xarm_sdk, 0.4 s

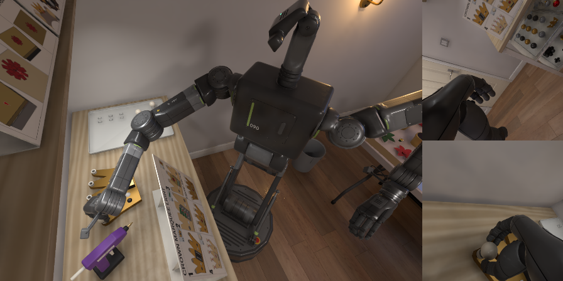R 567 -399 61, 0 0 -100, 16 -99 0, 33, tips 15 23 125, 24 71 126, 6 70 126, -10 41 56, -22 42 51. L 114 435 161, 35 27 -89, -77 63 -11, 60, tips 15 -9 124, 21 -84 125, 4 -84 125, -12 -85 122, -27 -84 111. Base. Camera 632 90 896, -58 -31 -75, -53 85 5
right.set_servo_cartesian([566.9, -399.0, 61.4, 179.9, 0.0, 9.1])
right.set_gripper_position(293)
right.move_thumb(15.3, 22.7, 124.8)
right.move_index(24.1, 71.0, 125.9)
right.move_middle(6.2, 70.5, 126.1)
right.move_ring(-9.7, 41.2, 56.2)
right.move_little(-22.2, 42.0, 50.7)
left.set_servo_cartesian([114.5, 435.4, 161.3, -172.8, 25.6, -126.2])
left.set_gripper_position(532)
left.move_thumb(15.3, -9.3, 124.4)
left.move_index(21.0, -84.5, 125.4)
left.move_middle(4.1, -84.2, 125.1)
left.move_ring(-12.4, -85.1, 121.6)
left.move_little(-26.6, -83.6, 110.7)
base.move(0.0, 0.0, 0.0)

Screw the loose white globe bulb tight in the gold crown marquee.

right.set_servo_cartesian([567.0, -399.5, 61.4, 180.1, -0.1, 54.3])
right.set_gripper_position(342)
right.move_thumb(15.3, 19.2, 124.8)
right.move_index(24.1, 73.1, 125.9)
right.move_middle(6.2, 73.5, 125.0)
right.move_ring(-9.7, 40.1, 63.9)
right.move_little(-21.0, 39.4, 57.1)
left.set_servo_cartesian([113.5, 434.4, 161.9, -172.8, 25.6, -126.2])
left.move_thumb(15.4, -9.0, 124.4)
left.move_index(21.0, -84.1, 125.6)
left.move_middle(4.1, -84.0, 124.8)
left.move_ring(-12.4, -85.8, 121.6)
left.move_little(-27.5, -86.8, 109.2)
base.move(0.1, 0.1, 0.0)
